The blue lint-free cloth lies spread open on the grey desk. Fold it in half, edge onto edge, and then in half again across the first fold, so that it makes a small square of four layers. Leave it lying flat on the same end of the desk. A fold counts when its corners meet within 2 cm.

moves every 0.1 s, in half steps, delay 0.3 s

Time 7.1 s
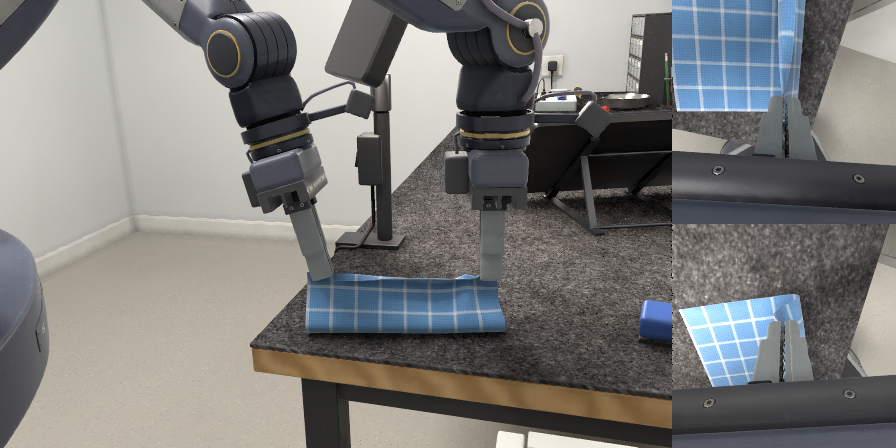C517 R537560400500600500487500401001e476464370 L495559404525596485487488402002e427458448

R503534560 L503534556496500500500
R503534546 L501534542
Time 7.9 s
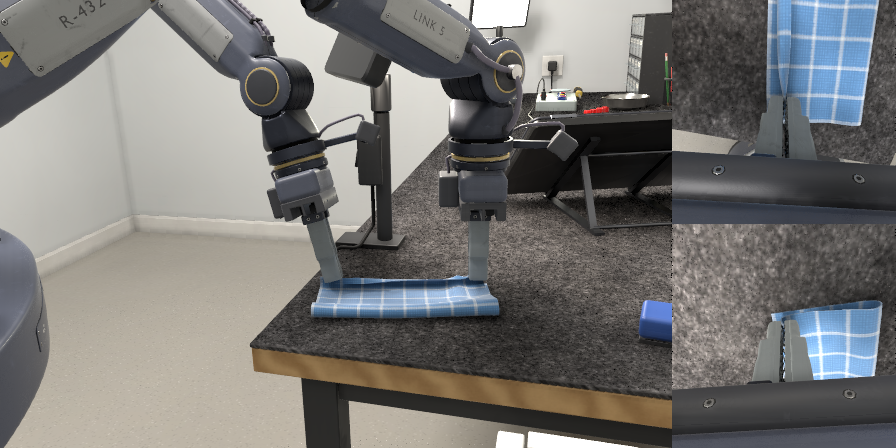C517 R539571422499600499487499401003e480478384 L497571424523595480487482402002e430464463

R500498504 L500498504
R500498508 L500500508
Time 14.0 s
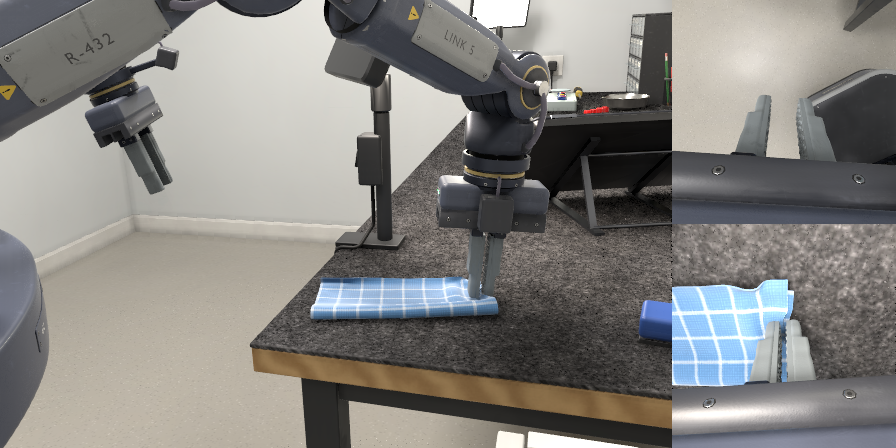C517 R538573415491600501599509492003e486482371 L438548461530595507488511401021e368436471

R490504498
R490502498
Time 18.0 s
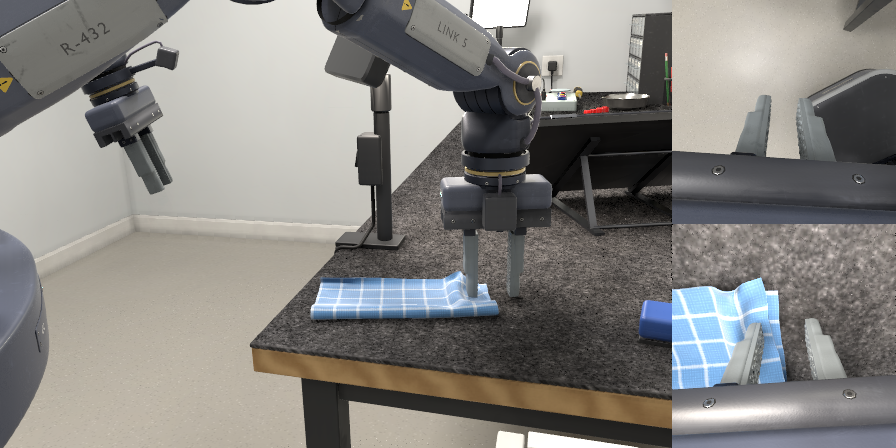C517 R543573414500600500600500492034e485481372 L438548461530595507488511401021e368436471

R500476500
R490470500502500504500
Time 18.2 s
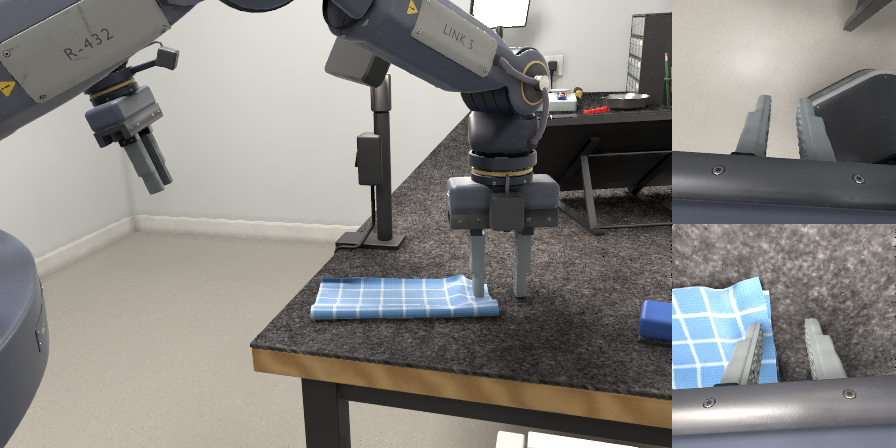C517 R543573414500600500600500492034e486481372 L438548461530595507488511401021e368436471

R480470500502500508500
R476478501500500510500
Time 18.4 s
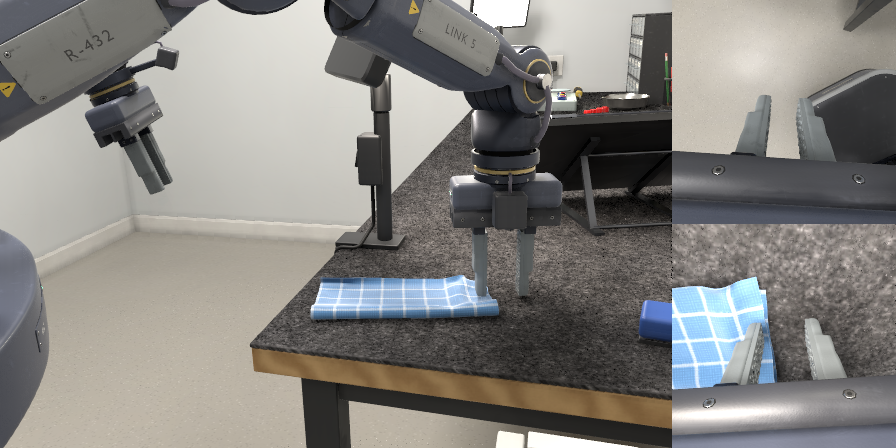C517 R544571414500600500600500492034e485481372 L438548461530595507488511401021e368436471

R474486501500500510500
R482492500500500508500
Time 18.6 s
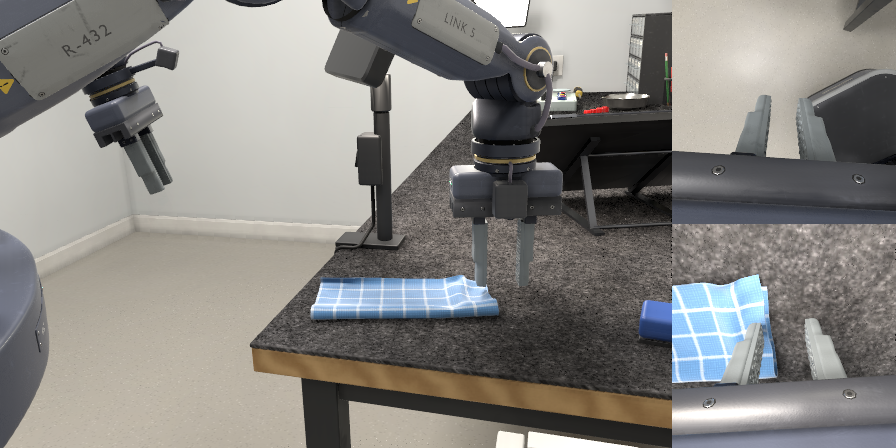C517 R543569414499600500600501492034e485480371 L438548461530595507488511401021e368436471

hold
hold
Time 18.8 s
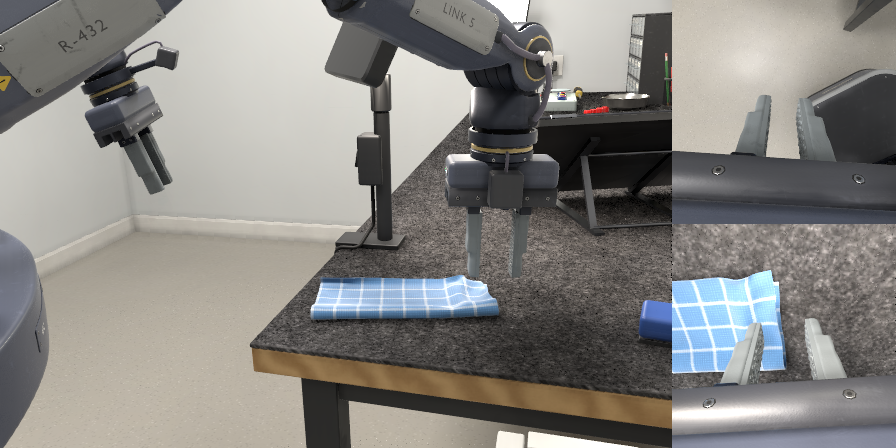C517 R540566414495600500600505492034e484478371 L438548461530595507488511401021e368436471

hold
hold
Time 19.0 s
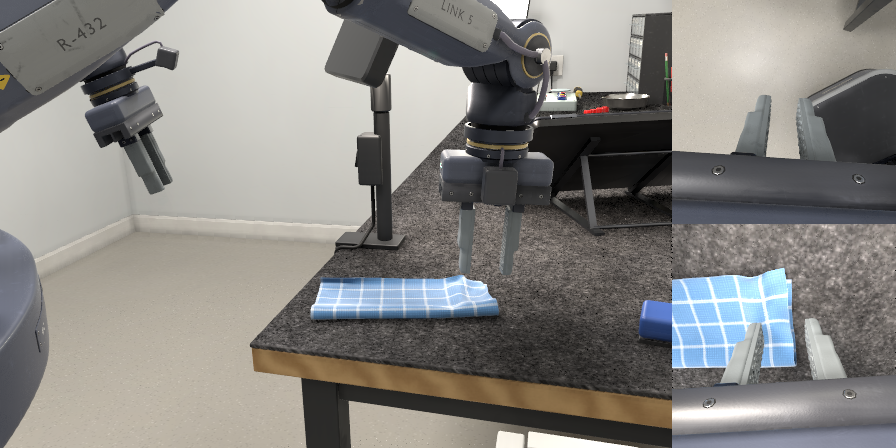C517 R539566414493600501599507492034e484478371 L438548461530595507488511401021e368436471

hold
R498500500
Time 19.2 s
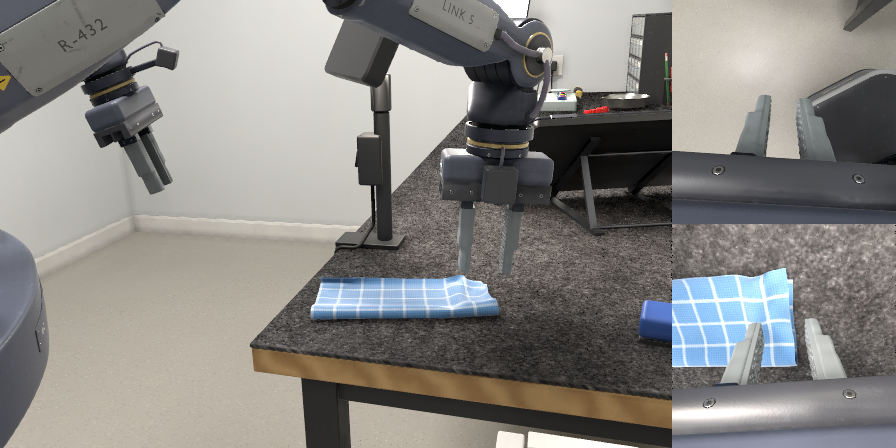C517 R539566414492600501599508492034e485479371 L438548461530595507488511401021e368436471

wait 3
R498516500
R498530500
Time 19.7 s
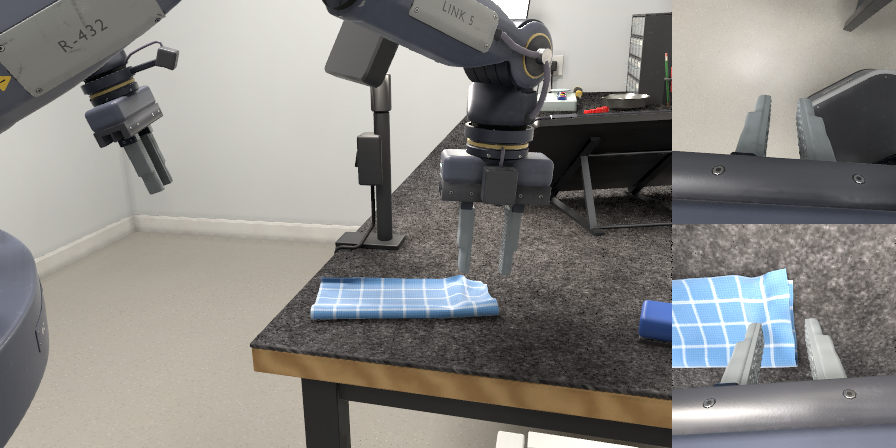C517 R539566415492600501599508492034e485479371 L438548461530595507488511401021e368436471

R496534498
R498524498
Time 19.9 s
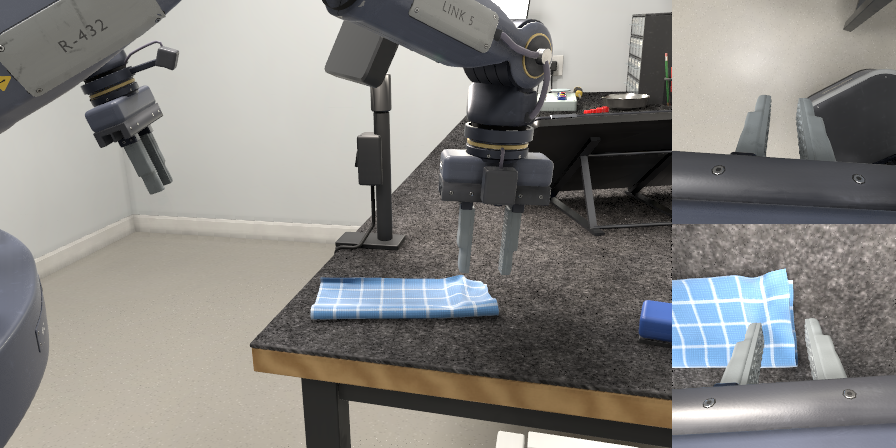C517 R539566415492600501599508492034e485479371 L438548461530595507488511401021e368436471

R498518498
R500510500
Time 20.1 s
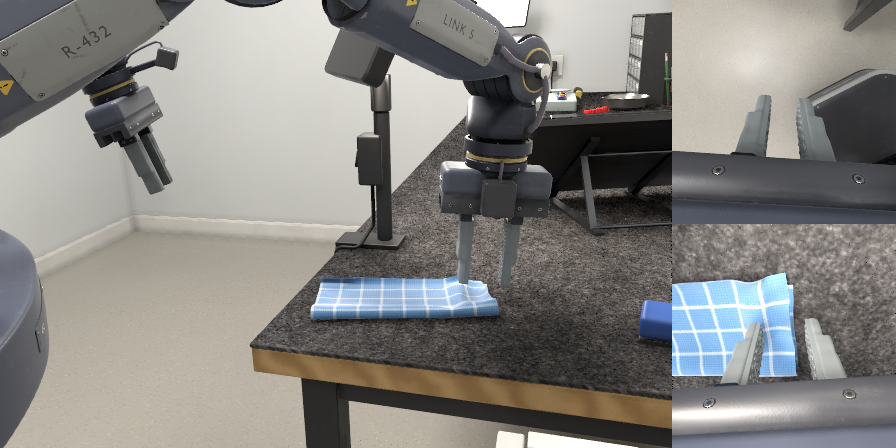C517 R539571415492600501599508492034e486481371 L438548461530595507488511401021e368436471

R500504500
R498502500500500500494
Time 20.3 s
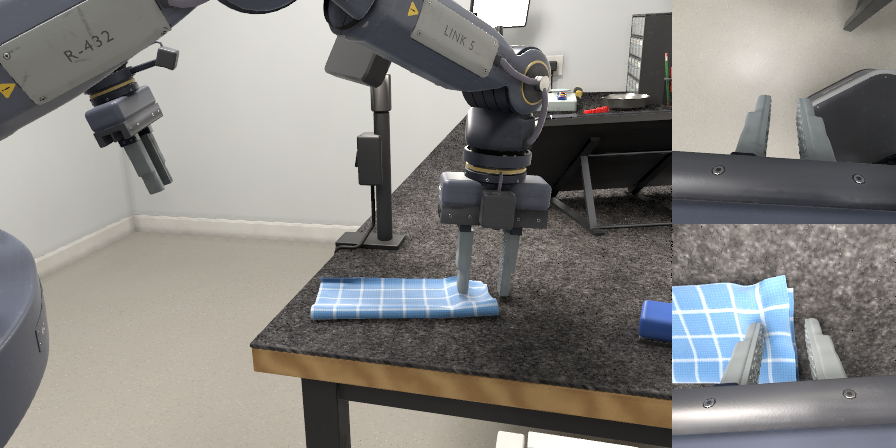C517 R539573414492600501599508492034e486482371 L438548461530595507488511401021e368436471

hold
hold
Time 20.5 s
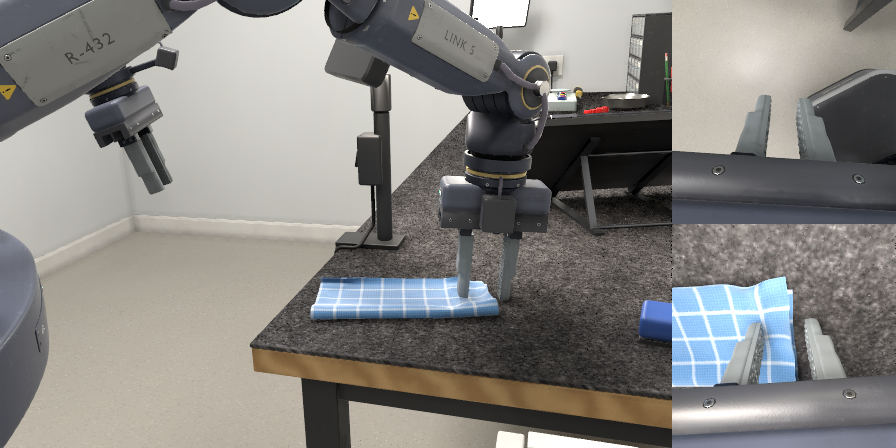C517 R539573414492600501599508492034e486482372 L438548461530595507488511401021e368436471

R498502500500500500504
R496502500500500500493
R494502500
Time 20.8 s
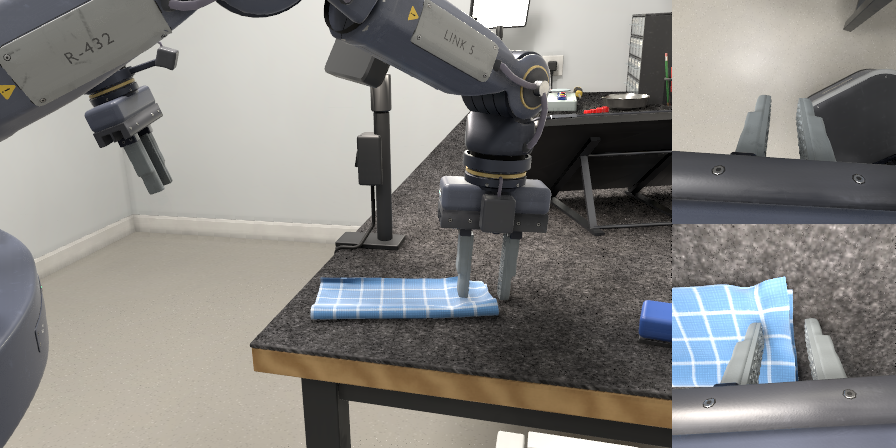C517 R539573414492600501599508492028e486482372 L438548461530595507488511401021e368436471

R492502500500500500487
R490502500
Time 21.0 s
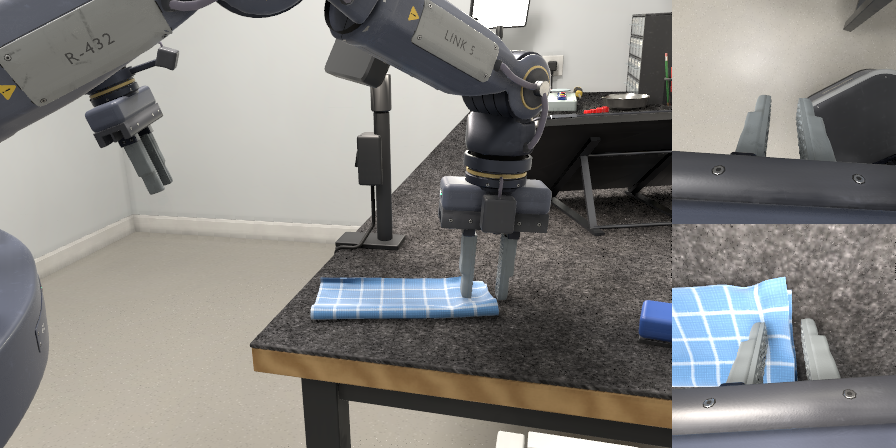C517 R539573414493600501599507492028e486482372 L438548461530595507488511401021e368436471

R486502500500498502481
R486500500
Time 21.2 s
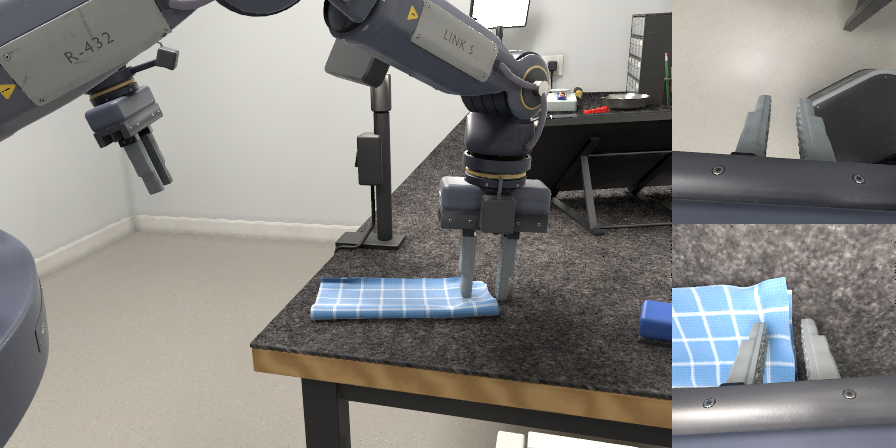C517 R539573414493600501599507492028e486481371 L438548461530595507488511401021e368436471

R490500500500500502495
R490500500
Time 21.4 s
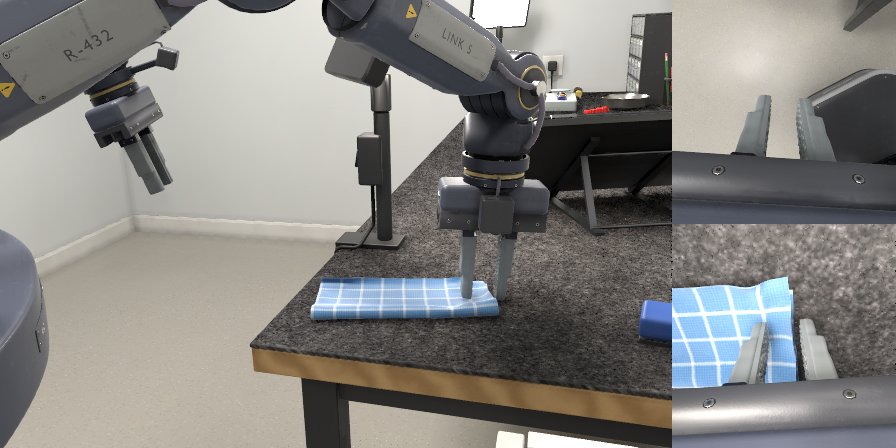C517 R538573415493600501599507492011e486481371 L438548461530595507488511401021e368436471

R490500500
R488500500
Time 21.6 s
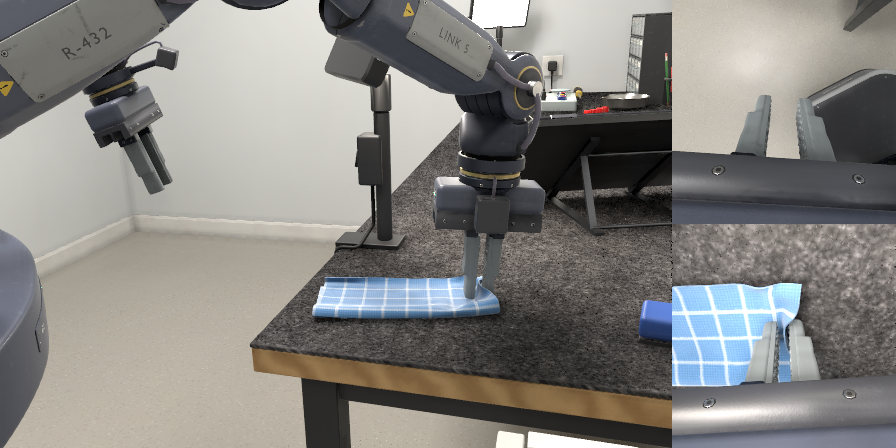C517 R537573415493600501599507493003e485480371 L438548461530595507488511401021e368436471

R490500500
hold
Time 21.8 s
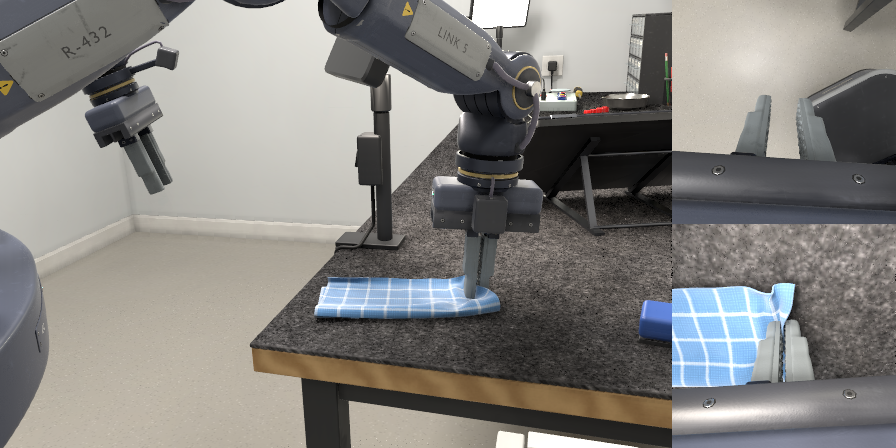C517 R537573415492600501599508493002e485480371 L438548461530595507488511401021e368436471

R494496500
R492488500
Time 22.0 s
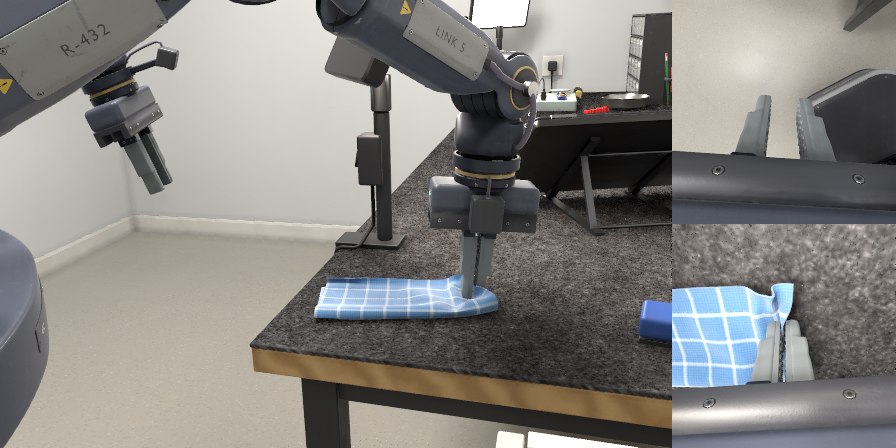C517 R536573415492600501599508493002e485480371 L438548461530595507488511401021e368436471

R490476500
R486468500
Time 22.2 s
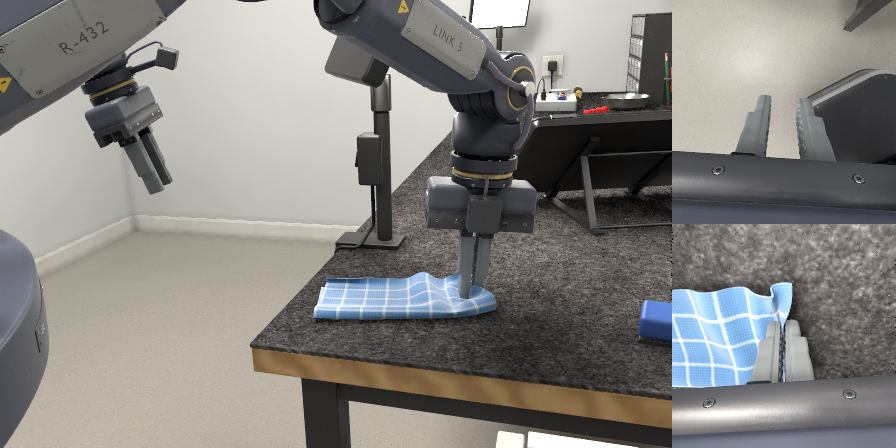C517 R535573415492600501599508492002e485479371 L438548461530595507488511401021e368436471

R482466500
R486478500
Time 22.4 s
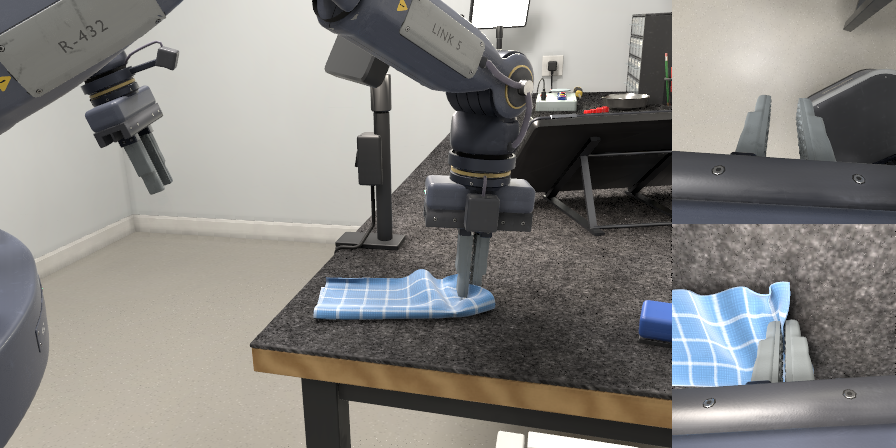C517 R535573415492600500599508493002e485479371 L438548461530595507488511401021e368436471

R494490500
hold
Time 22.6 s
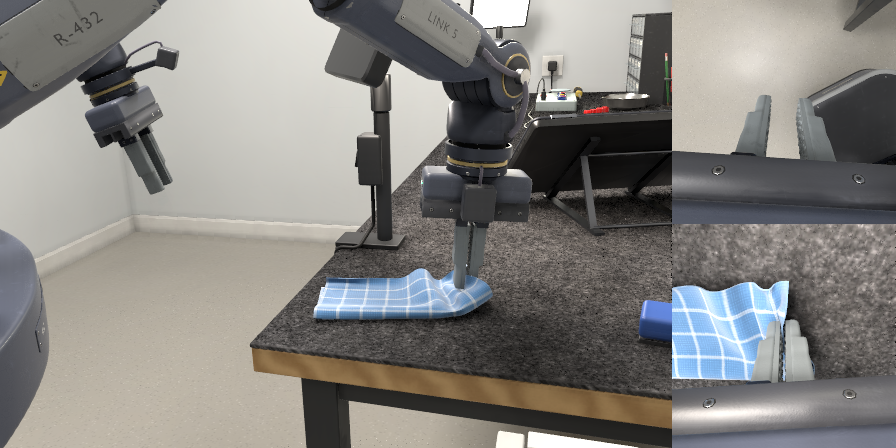C517 R533569415492600501599508493002e483475370 L438548461530595507488511401021e368436471

hold
hold
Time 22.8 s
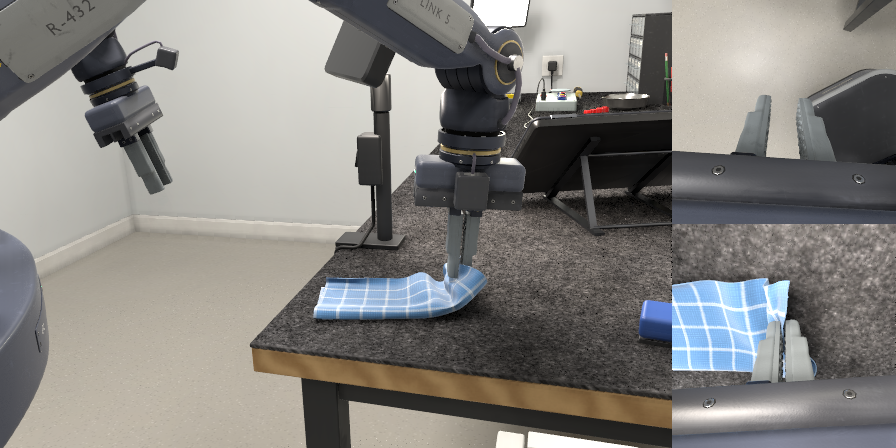C517 R532567415492600501599508493002e482474369 L438548461530595507488511401021e368436471

R484486500502500494500
R466472501506500488500e475452475
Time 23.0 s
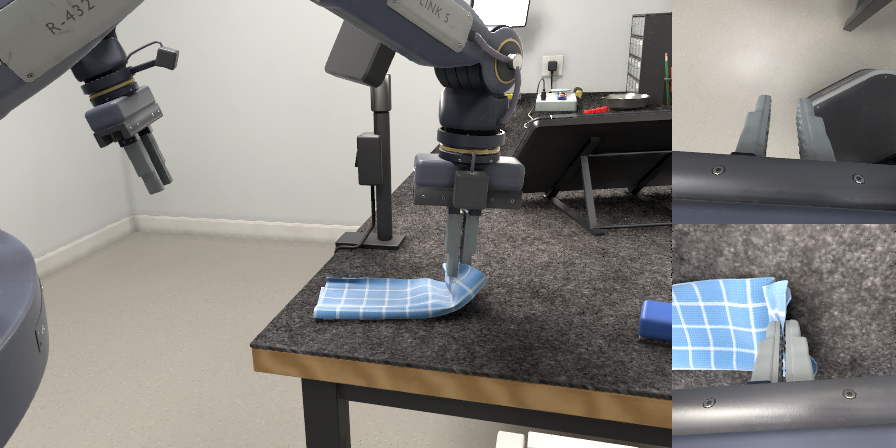C517 R532567415492600501599508493002e482474370 L438548461530595507488511401021e368436471

R446466501508500482500e459432467
R434472504507500478500e449428471
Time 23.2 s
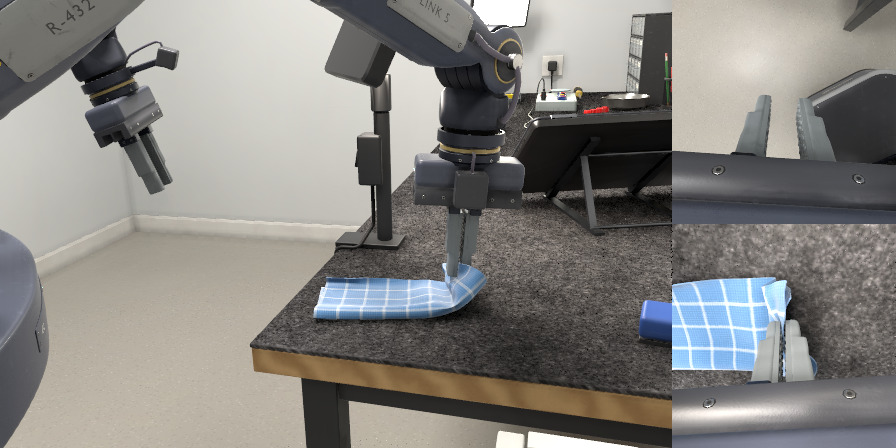C517 R531566415493600501599507492002e481472369 L438548461530595507488511401021e368436471

R420480506509498476500e440428479
R416492506509498478500e442440489
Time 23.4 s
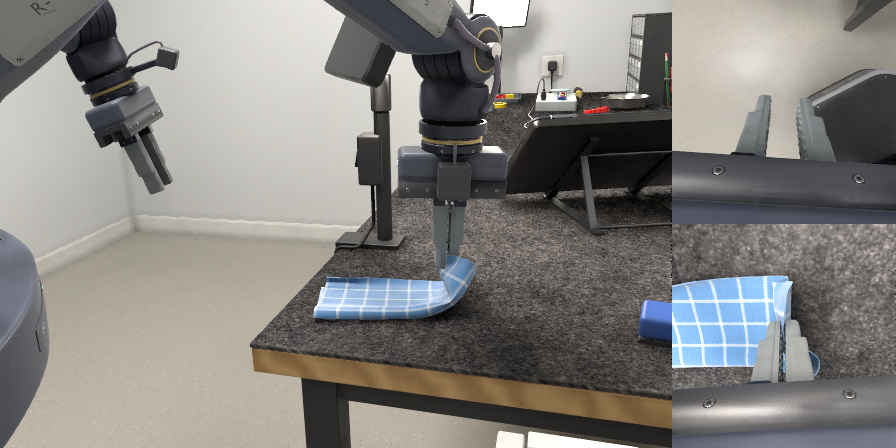C517 R528563415498600503600502493002e480469367 L438548461530595507488511401021e368436471

R414506504509500478500
R416518504508500482500
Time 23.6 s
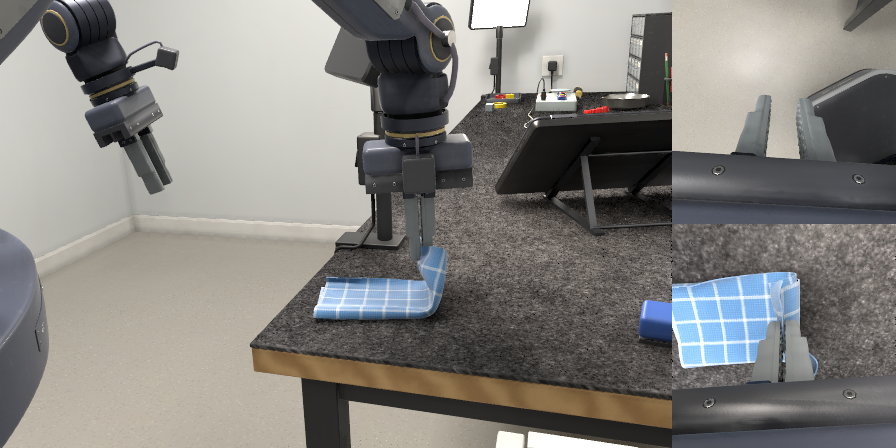C517 R520561416507600506600494493002e474461364 L438548461530595507488511401021e368436471

R430528504504500490500
R446534503502500496500
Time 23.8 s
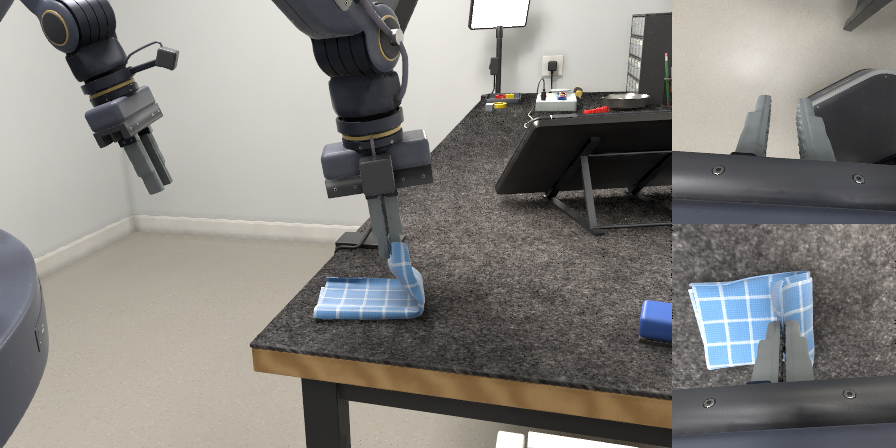C517 R509561417517598510598484493002e465452363 L438548461530595507488511401021e368436471

R464532501
R478524501500500500511
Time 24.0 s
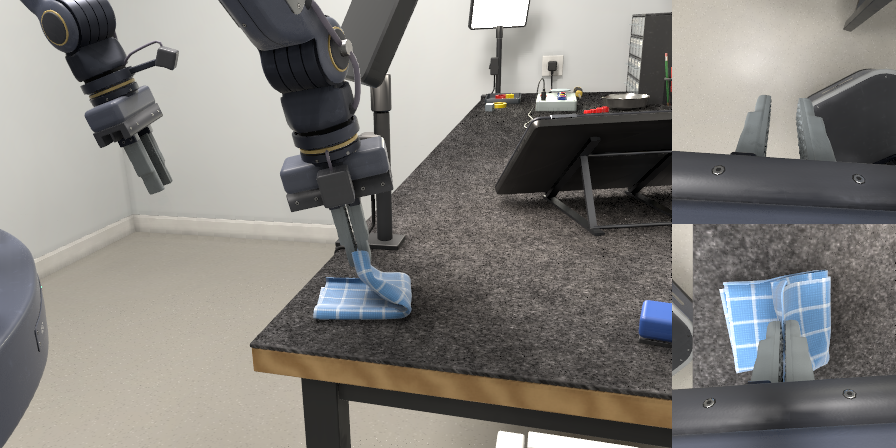C517 R503563417521597512598480492002e462450364 L438548461530595507488511401021e368436471

R488512500
hold
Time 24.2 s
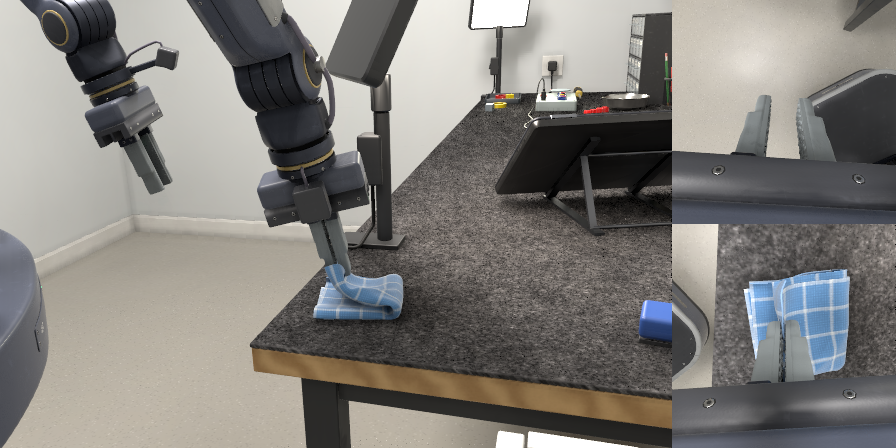C517 R497567418522597513597479492002e460449369 L438548461530595507488511401021e368436471

hold
hold
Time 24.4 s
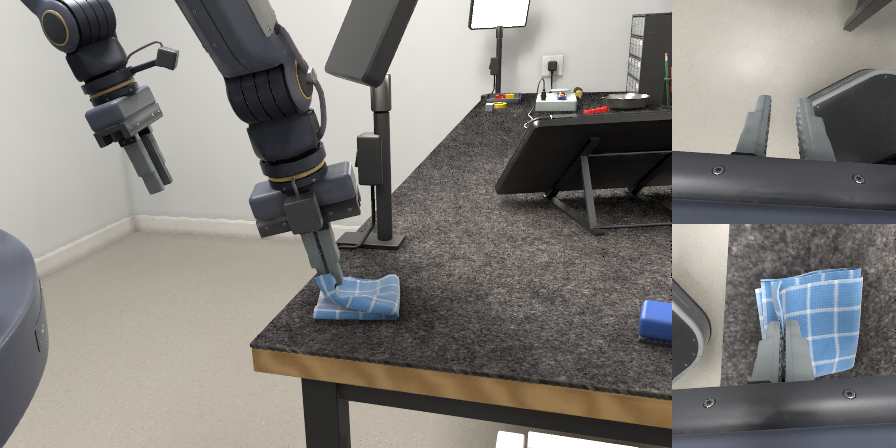C517 R496569418522597512597479492002e460449370 L438548461530595507488511401021e368436471

hold
R498500498500500500508
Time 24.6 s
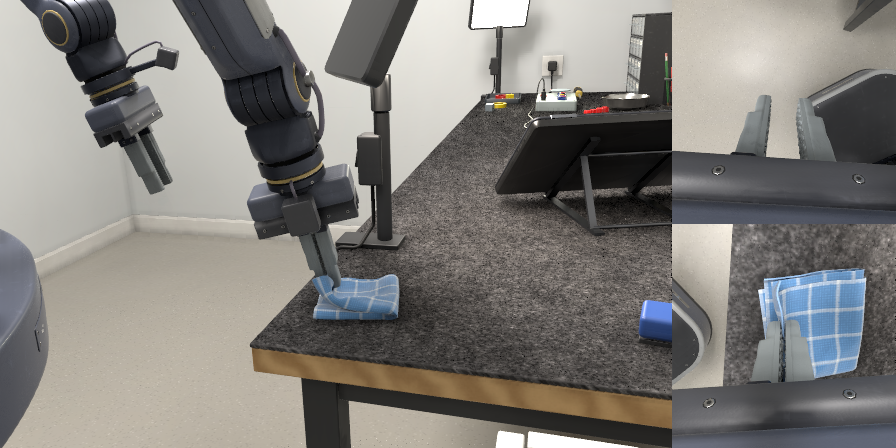C517 R496569418522597512598479492013e460449370 L438548461530595507488511401021e368436471

R494500498
R490502500
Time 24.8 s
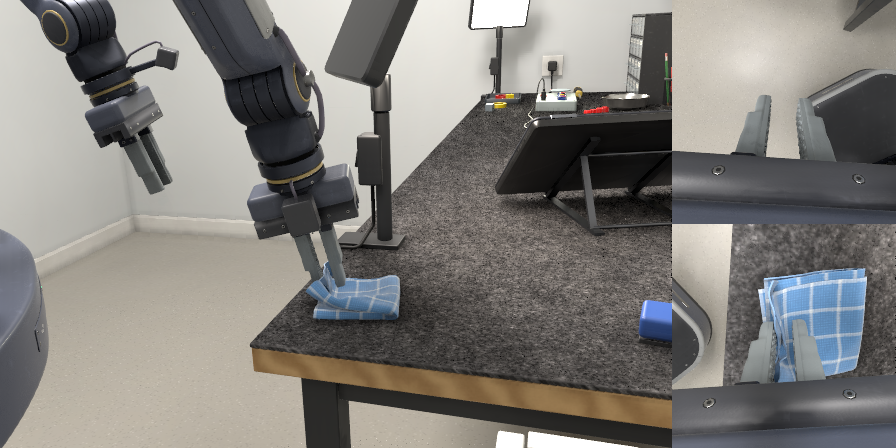C517 R496569418522597512598479492013e460449370 L438548461530595507488511401021e368436471

R486504500
R480510500
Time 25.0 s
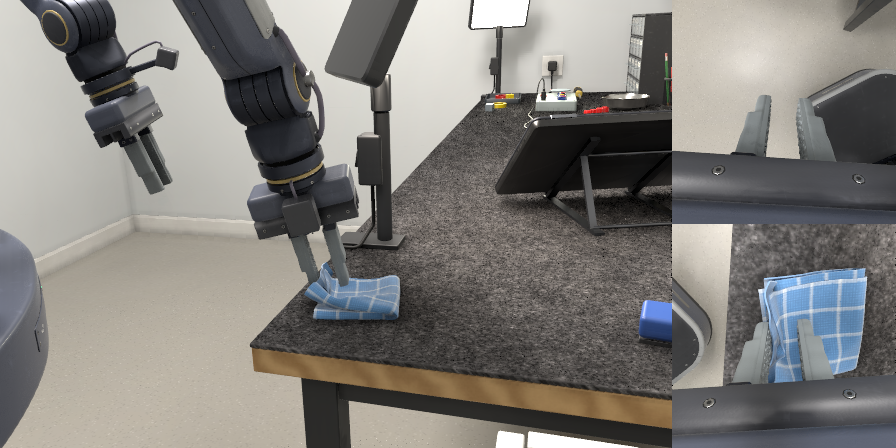C517 R496569418522597512598479492021e460449370 L438548461530595507488511401021e368436471

R470508501
R462502501
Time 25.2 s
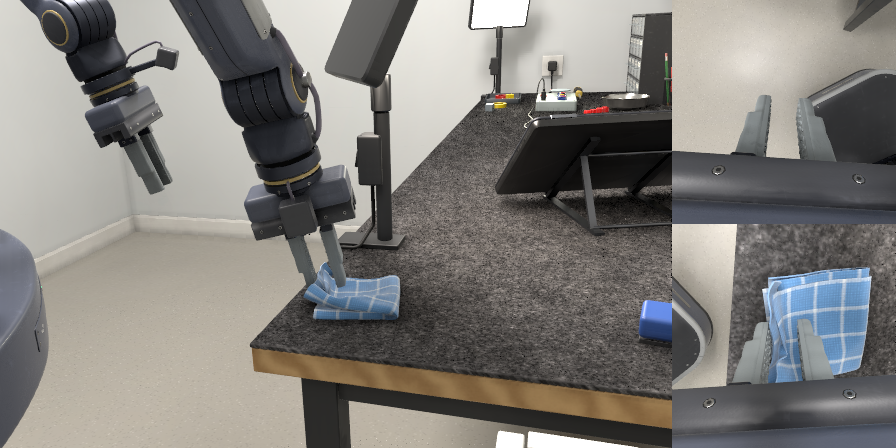C517 R494570418522597512598479492021e459449371 L438548461530595507488511401021e368436471

R474482499
R488462494500500500538
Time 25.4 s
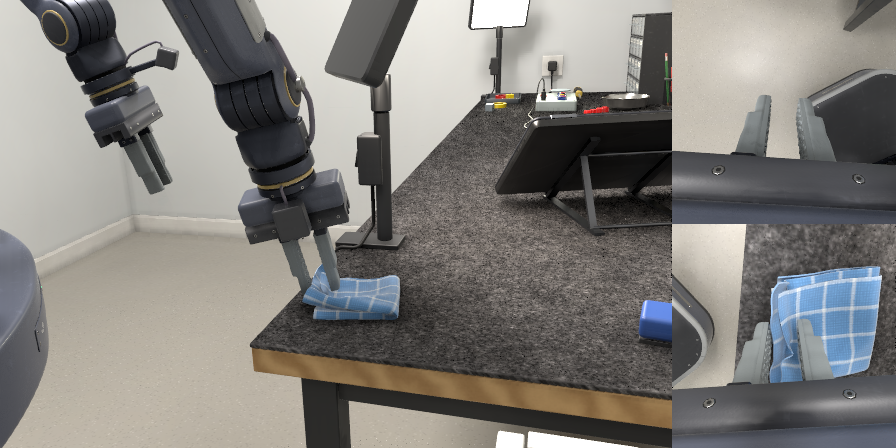C517 R492571418522597512598479492021e458449373 L438548461530595507488511401021e368436471

R496444484
R495442476
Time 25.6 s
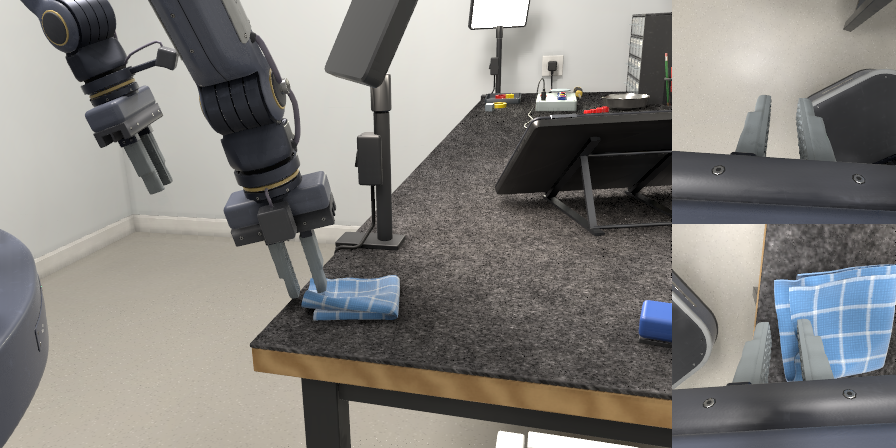C517 R488570418522597512597479492021e456447373 L438548461530595507488511401021e368436471

R496462482
R498486492
